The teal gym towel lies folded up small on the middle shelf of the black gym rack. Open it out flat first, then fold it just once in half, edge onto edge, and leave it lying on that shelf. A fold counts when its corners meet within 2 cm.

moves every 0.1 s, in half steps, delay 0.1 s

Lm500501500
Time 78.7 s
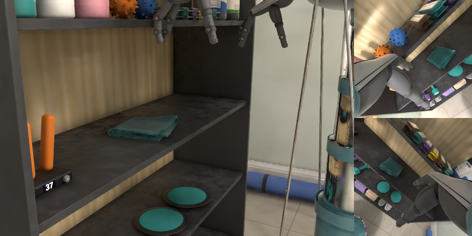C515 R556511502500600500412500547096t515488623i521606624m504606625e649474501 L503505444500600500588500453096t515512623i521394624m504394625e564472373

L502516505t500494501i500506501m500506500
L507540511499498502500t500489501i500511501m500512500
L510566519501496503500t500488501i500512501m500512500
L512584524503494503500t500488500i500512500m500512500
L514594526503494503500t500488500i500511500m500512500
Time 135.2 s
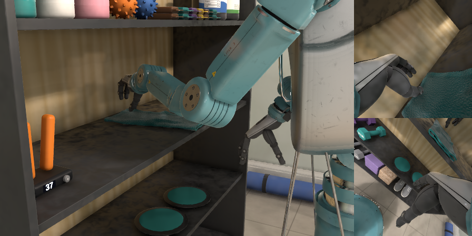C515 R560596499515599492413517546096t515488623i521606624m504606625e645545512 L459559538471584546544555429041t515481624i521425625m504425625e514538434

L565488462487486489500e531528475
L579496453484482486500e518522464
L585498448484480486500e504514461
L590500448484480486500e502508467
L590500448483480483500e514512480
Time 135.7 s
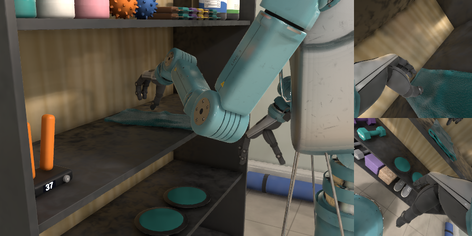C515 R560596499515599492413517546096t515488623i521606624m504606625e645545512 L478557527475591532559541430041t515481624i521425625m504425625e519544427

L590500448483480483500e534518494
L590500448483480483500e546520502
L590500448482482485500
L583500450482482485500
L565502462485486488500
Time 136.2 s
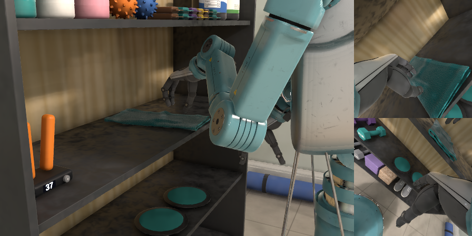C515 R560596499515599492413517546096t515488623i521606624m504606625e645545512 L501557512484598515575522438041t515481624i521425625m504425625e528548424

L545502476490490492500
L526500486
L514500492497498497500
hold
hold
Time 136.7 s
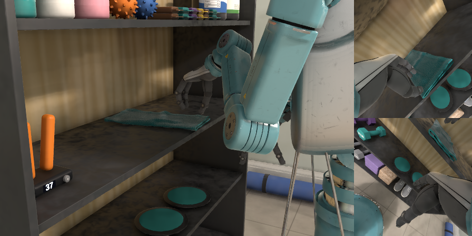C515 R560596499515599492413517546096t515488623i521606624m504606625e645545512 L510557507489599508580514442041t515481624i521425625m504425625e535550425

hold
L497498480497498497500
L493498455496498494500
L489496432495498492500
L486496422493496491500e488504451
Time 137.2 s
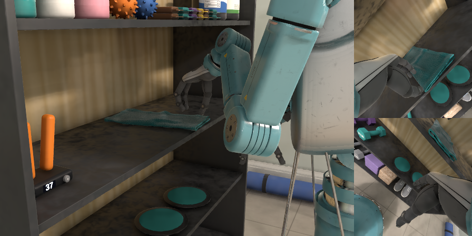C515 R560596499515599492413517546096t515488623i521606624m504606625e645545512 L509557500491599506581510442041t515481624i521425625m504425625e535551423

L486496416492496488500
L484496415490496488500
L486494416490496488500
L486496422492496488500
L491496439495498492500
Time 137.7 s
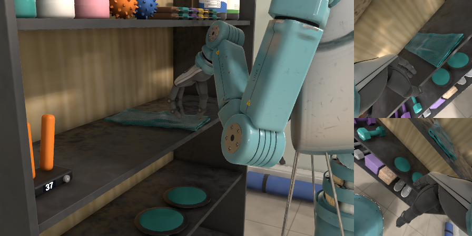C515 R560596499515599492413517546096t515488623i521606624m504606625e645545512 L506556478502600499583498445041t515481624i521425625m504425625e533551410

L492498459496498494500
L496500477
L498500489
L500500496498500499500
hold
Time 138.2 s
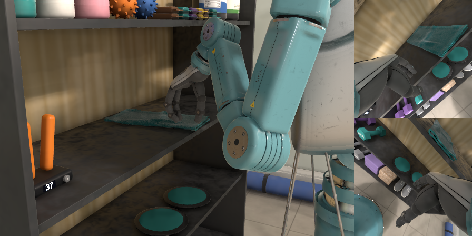C515 R560596499515599492413517546096t515488623i521606624m504606625e645545512 L505555470506600497584493446041t515481624i521425625m504425625e533551403

hold
hold
hold
hold
hold
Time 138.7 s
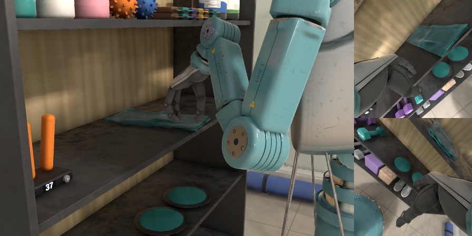C515 R560596499515599492413517546096t515488623i521606624m504606625e645545512 L504555470506600496584493446041t515481624i521425625m504425625e533551403

hold
hold
hold
hold
hold
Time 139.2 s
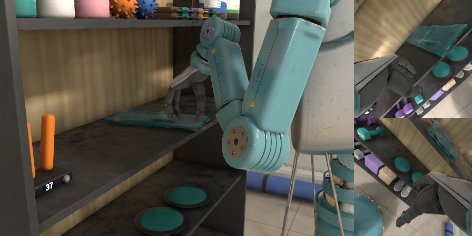C515 R560596499515599492413517546096t515488623i521606624m504606625e645545512 L504555470506600496584493446041t515481624i521425625m504425625e533551403

hold
hold
hold
hold
hold
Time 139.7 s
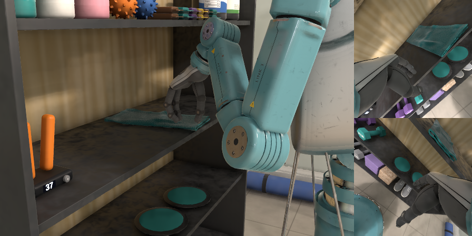C515 R560596499515599492413517546096t515488623i521606624m504606625e645545512 L504555470506600496584493446041t515481624i521425625m504425625e533551403

done
